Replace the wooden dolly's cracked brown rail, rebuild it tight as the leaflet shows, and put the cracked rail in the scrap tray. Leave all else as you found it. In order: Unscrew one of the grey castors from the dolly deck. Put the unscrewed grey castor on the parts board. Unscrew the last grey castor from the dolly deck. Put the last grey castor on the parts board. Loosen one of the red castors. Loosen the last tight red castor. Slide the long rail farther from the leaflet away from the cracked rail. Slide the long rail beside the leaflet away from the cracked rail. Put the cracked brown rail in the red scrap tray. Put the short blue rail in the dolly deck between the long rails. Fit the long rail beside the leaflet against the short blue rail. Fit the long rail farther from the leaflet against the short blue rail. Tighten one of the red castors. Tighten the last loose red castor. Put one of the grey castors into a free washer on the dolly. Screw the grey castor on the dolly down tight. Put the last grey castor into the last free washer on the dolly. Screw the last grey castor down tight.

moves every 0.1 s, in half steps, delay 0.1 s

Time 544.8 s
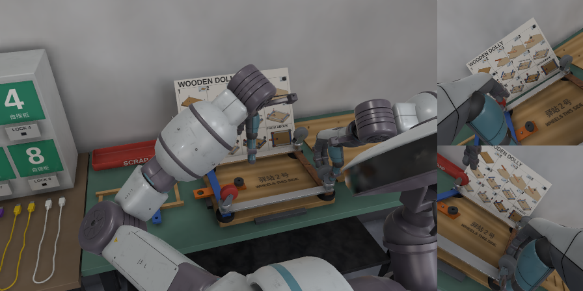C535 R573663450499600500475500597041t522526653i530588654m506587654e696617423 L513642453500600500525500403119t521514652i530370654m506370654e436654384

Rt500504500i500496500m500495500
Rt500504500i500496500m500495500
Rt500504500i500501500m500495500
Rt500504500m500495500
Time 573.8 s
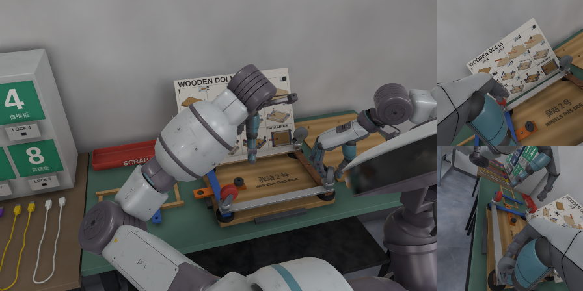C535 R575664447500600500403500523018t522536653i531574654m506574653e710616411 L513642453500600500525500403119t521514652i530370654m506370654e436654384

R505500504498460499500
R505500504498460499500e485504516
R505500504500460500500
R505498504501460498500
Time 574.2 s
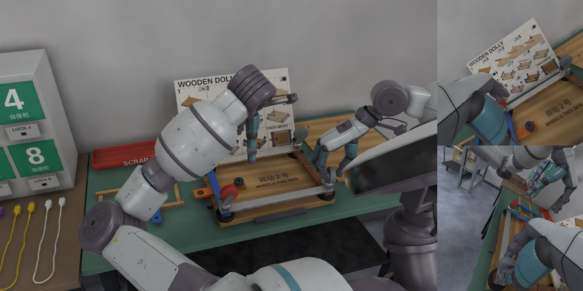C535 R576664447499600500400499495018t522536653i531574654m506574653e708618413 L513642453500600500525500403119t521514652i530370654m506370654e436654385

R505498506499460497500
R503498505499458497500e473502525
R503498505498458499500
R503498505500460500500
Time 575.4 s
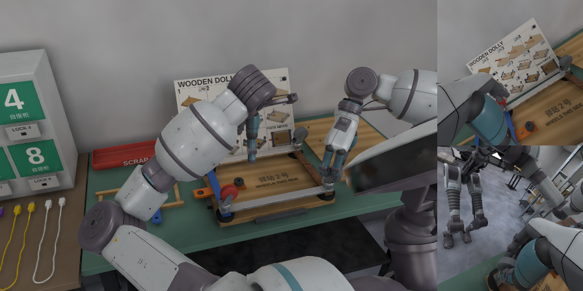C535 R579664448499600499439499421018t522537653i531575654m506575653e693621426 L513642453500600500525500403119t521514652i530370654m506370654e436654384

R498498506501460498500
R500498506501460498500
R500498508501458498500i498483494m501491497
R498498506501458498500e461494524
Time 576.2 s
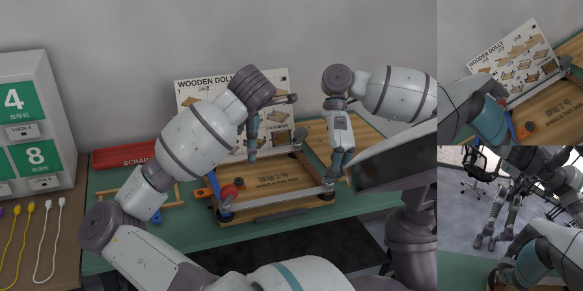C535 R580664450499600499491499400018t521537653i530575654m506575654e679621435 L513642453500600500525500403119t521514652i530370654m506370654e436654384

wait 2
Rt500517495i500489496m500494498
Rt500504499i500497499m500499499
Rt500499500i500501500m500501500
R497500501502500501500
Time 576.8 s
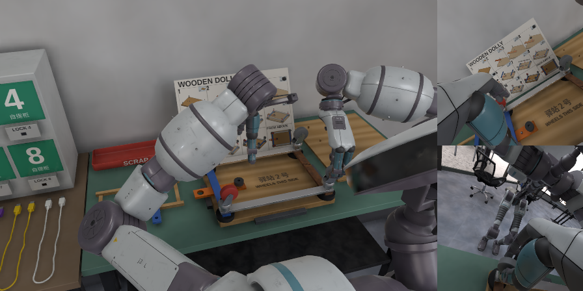C535 R580664450500600499497499400019t522536653i530576655m506576654e676621436 L513642453500600500525500403119t521514652i530370654m506370654e436654384

Rt500499500i499501500m500501500
Rm500501500
Rt500496500i500503500m500504500
Rt500493499i500509499m500510500
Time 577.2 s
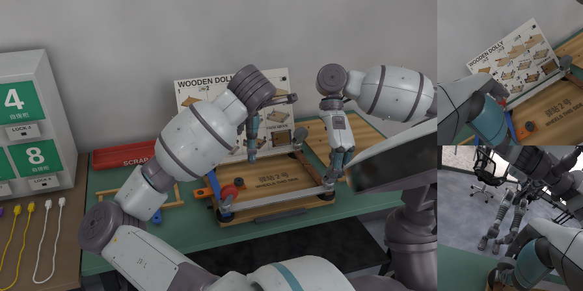C535 R580664451500600500498500400023t522534653i530578655m506578654e676621436 L513642453500600500525500403119t521514652i530370654m506370654e436654384

Rt500491499i500513499m500511500
Rt500490500i500515499m500512500
Rt500490500i500512500m500511500
Rt500489501i500509501m500511501
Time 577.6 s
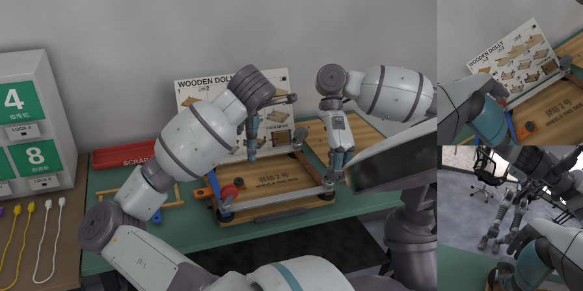C535 R580664451500600500498500400046t522525653i530592654m506590654e676621436 L513642454500600500525500403119t521514652i530370654m506370654e436654384

Rt500490501i500508501m500510501
Rt500494500
hold
hold
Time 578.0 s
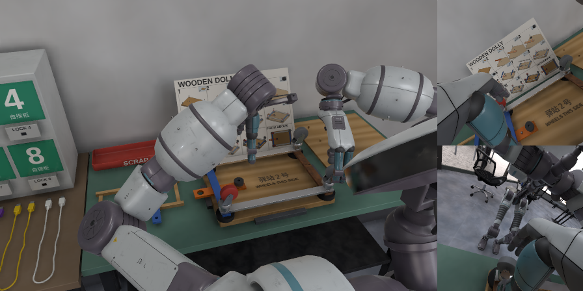C535 R580664451500600500497500400067t521514653i530602655m506601655e676621436 L513642453500600500525500403119t521514652i530370654m506370654e436654384

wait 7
R495502503
R492504504500514500500e503494499
R495504503500552500500
R500500500500590500500e574498458
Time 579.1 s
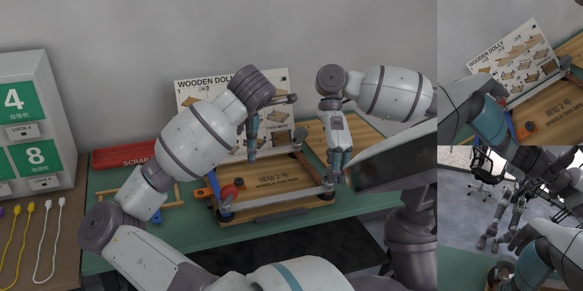C535 R579664451501600500483500401067t521514653i530602655m506602655e678621435 L513642454500600500525500403119t521514652i530370654m506370654e436654384

R504500499499608502500
R503498499501612503500e598494434
R501500498501612503500
R498496499501610504500e590488427
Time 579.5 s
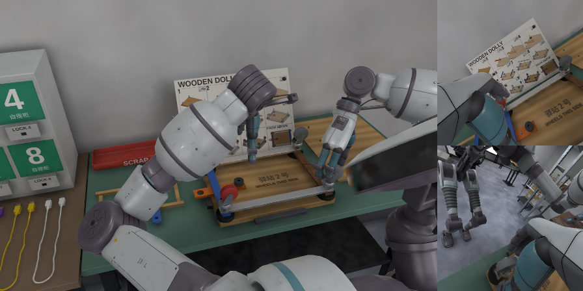C535 R579664451502600500419502441068t521514653i530602655m506602655e697620423 L513642453500600500525500403119t521514652i530370654m506370654e436654384

R500498500501602504500
R503498499501592504500
R501498498501586504500e550484448
R500500500503580505500
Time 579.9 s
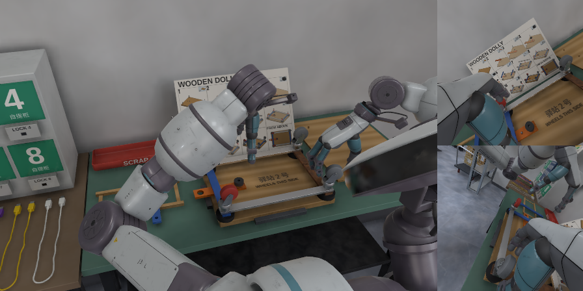C535 R579664451501600499400501505068t521514653i530602655m506602655e709617412 L513642453500600500525500403119t521514652i530370654m506370654e436654384

R498498499503578503500
R501502498502576501500
R500500500502576501500
R500500500502578501500
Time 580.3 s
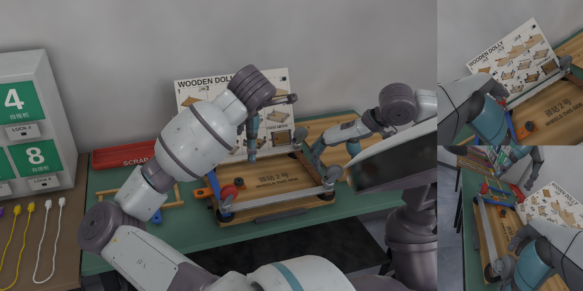C535 R579664451500600499417501555068t521514653i530602655m506602655e712615408 L513642453500600500525500403119t521514652i530370654m506370654e436653384

R498500499502580501500
R498498499502582501500
R498498499503586499500e449480551
R498500499503594499500
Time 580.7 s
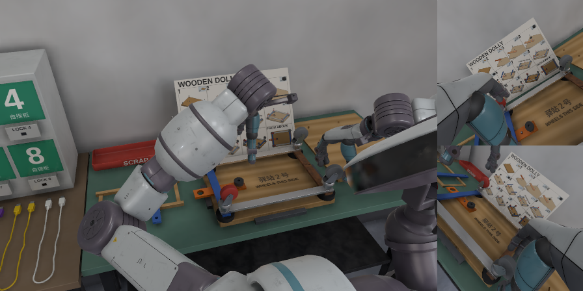C535 R579664451499600499454501589068t521514653i530602655m506602655e708614412 L513642453500600500525500403119t521514652i530370654m506370654e436653384

R497500501503590497500e415470570
R496498501503558497500
R498498499
R503502499501504498500
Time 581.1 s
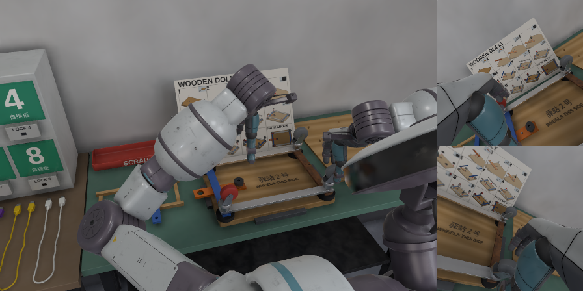C535 R578664451499600500503500600068t521514653i530602655m506602655e695610424 L513642454500600500525500403119t521514652i530370654m506370654e436653384

R503500499
hold
Rt500504500i500498500m500497500
Rt500507500i500495500m500494500
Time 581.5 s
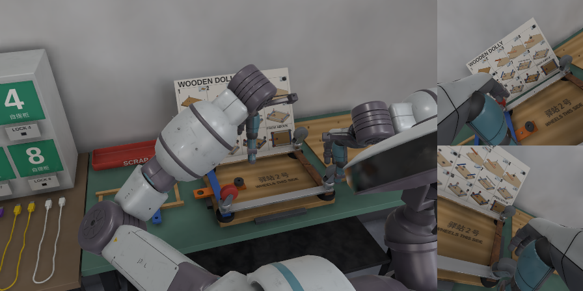C535 R579664451499600500503500600067t521514653i530602655m506602655e695610424 L513642454500600500525500403119t521514652i530370654m506370654e436654384

hold
Rt500505500i500495500m500494500
Rt500503500i500495500m500494500
Rt500503500i500495500m500494500
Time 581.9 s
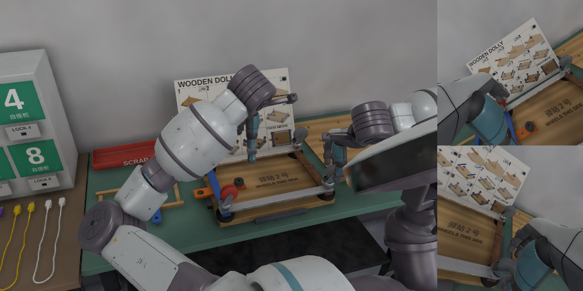C535 R579664451500600500503500600054t522521653i530597655m506595655e694609424 L513642453500600500525500403119t521514652i530370654m506370654e436654384

Rt500503500i500494500m500494500
Rt500503500i500494500m500494500
Rt500504500i500494500m500494500
Rt500504500i500494500m500494500
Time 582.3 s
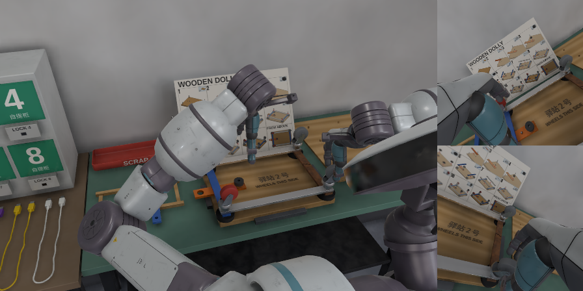C535 R579664451500600500503500600044t522524653i530589655m506587655e694609424 L513642453500600500525500403119t521514652i530370654m506370654e436654384

Rt500504500i500494500m500494500
Rt500504500i500494500m500494500
Rt500504500i500494500m500494500
Rt500504500i500494500m500494500
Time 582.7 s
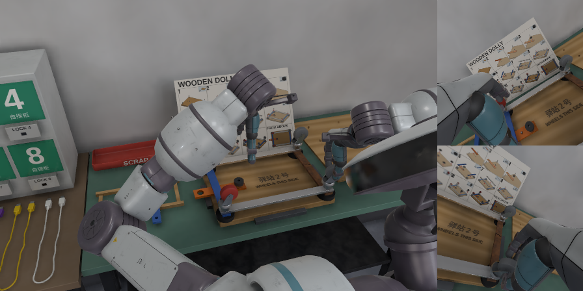C535 R579664451500600500503500600032t522529653i530582655m506580655e694609424 L513642453500600500525500403119t521514652i530370654m506370654e436654384

Rt499504500i500494500m500494500
Rt499505500i500494500m500494500
Rt500505500i500494500m500499499
Rt500506499i500495498m500496498
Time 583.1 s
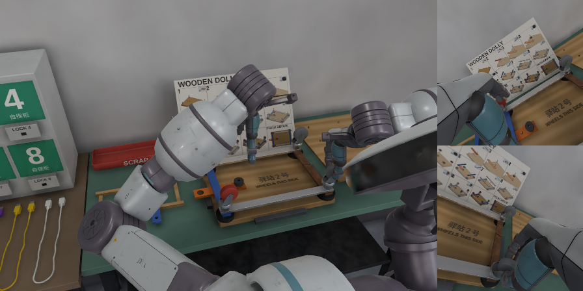C535 R579664451500600501503499600023t521532654i530576656m506575656e694609424 L513642454500600500525500403119t521514652i530370654m506370654e436653384

Rt501517496i500489496m500493497
Rt503526492i500483493m500490496
Rt502520494i500487495m500493497
Rt502522494m500493497
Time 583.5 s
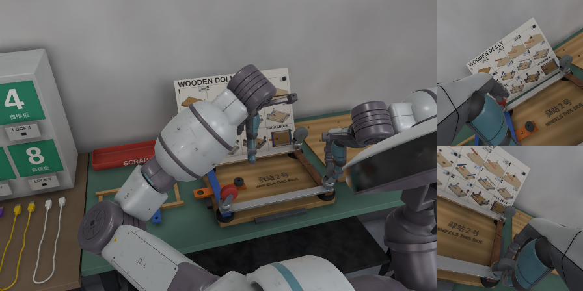C535 R579664451500600501503499600018t522534653i531573654m505573654e694609424 L513642453500600500525500403119t521514652i530370654m506370654e436654384

Rt502519494i499491496m501494497
Ri499491497
Rt502521493i499489496m501493497
Rt502518495i499491497m500494498
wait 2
R502502501498500499500t502520494i499490496
Rt502519495i499490497
Rt502520495
Rt502523493i499488496m501493497
Rt502526492i499485495m501492497
R501502503498490499500t502527491
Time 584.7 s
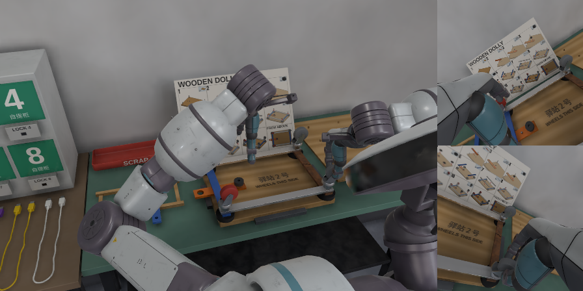C535 R579664451500600501502499600018t522534653i530573654m505573654e694609424 L513642453500600500525500403119t521514652i530370654m506370654e436654384

R501502503498476499500t502529490i500483494m501490496
R501502504498464499500i500484494
R501504504499460502500
R501504504499460502500
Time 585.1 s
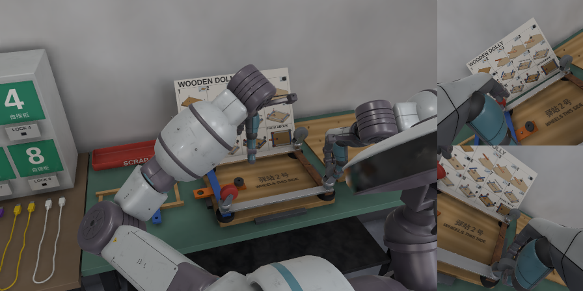C535 R579664451500600501484499599018t522534653i530572654m506573654e700612420 L513642453500600500525500403119t521514652i530370654m506370654e436654384

R501502504497460501500e535508469
R501502504498460499500
R501502504498458499500
R501502504497458501500
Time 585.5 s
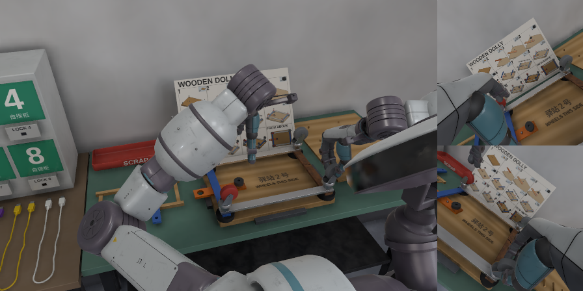C535 R578664452500600501458499591017t522535653i530572654m506573654e706613414 L513642453500600500525500403119t521514652i530370654m506370654e436653384

R501502504497460501500
R501502504499460502500
R499502504500460500500e515502486
R499502504498460499500
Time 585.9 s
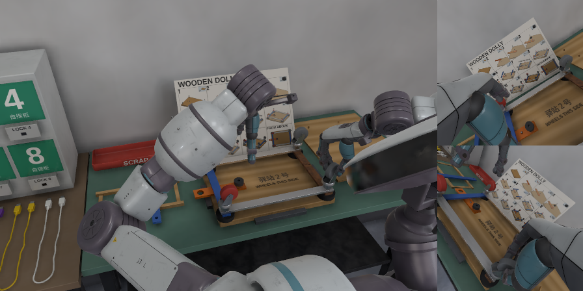C535 R578664452500600501436499577017t522535653i530572654m506573654e709615411 L513642453500600500525500403119t521514652i530370654m506370654e436653384

R499502504498460499500
R501502504498460499500
R501502504498460499500
R499502504498458499500
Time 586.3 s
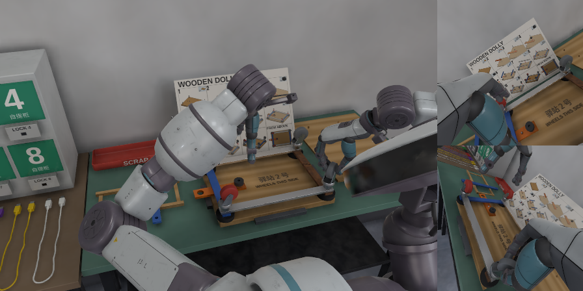C535 R577664453500600501415499553017t523535653i530573654m506573654e711616410 L513642453500600500525500403119t521514652i530370654m506370654e436654385

R499502504498458499500e494500506
R499502504498460499500
R499502504498460499500
R499502504501460498500
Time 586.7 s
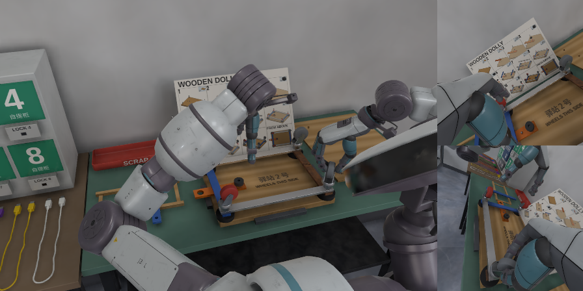C535 R577664453499600500404499527017t523535653i530573654m506573654e709617411 L513642453500600500525500403119t521514652i530370654m506370654e436654384

R499502504501458498500
R499502504499458497500
R497502503498460499500e476500522
R499502504499460497500
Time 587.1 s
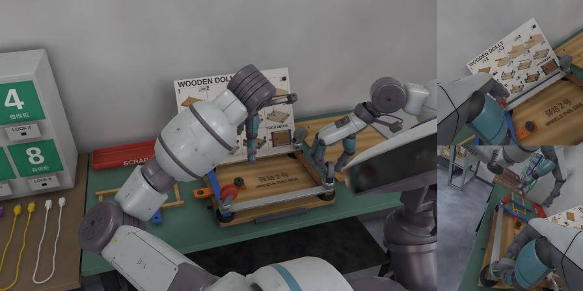C535 R576664453499600500400499498017t523535653i530573654m506573654e706618415 L513642453500600500525500403119t521514652i530370654m506370654e436654384

R499502504501460498500
R497502503501458498500
R497502503501458498500
R497502501499460497500
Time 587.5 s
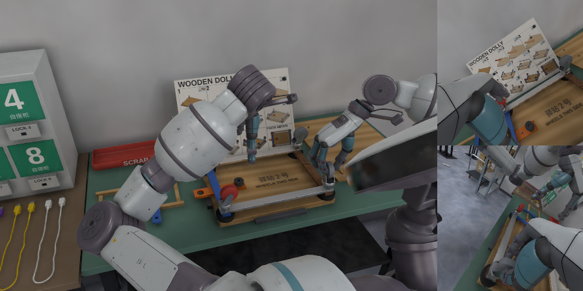C535 R575664453499600500404499470017t523535653i530573654m506573654e701620420 L513642453500600500525500403119t521514652i530370654m506370654e436653384

R499502502499460497500t500528490e466500529
R497502501501460498500
R497500501501458498500
R497500501501458498500
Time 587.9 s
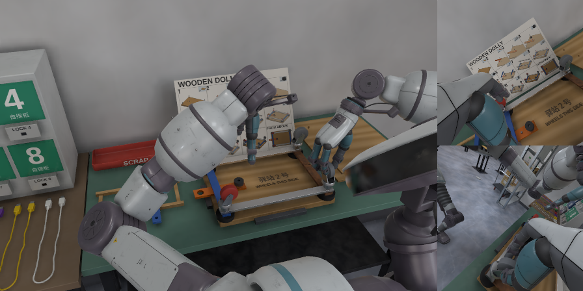C535 R575664452499600500414499448017t523535653i530573654m506573654e696621424 L513642453500600500525500403119t521514652i530370654m506370654e436654384

R497502501501460498500
R497502501501460498500e463496526
R497500501501458498500
R497500501501458496500
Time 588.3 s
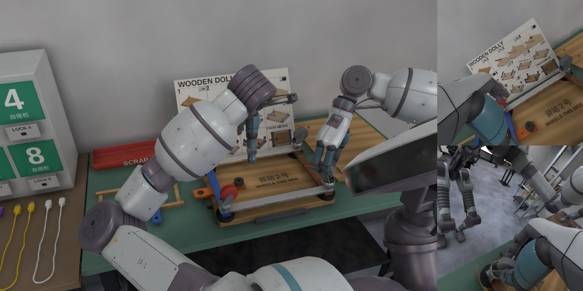C535 R575663452499600499435499424017t523535653i530573654m506573654e688621430 L513642453500600500525500403119t521514652i530370654m506370654e436654384

R498500499501460496500t499528491
R498500499503460499500
R498500499503458499500e464496520
R498500499501458498500
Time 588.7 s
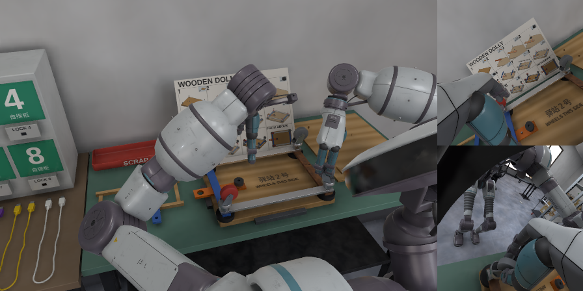C535 R574663451499600500459499409017t523535653i530573654m506573655e680622434 L513642453500600500525500403119t521514652i530370654m506370654e436654385

R498502499501460498500
R498502499501460498500
R498500499503458499500e466494517
R498500499503468499500
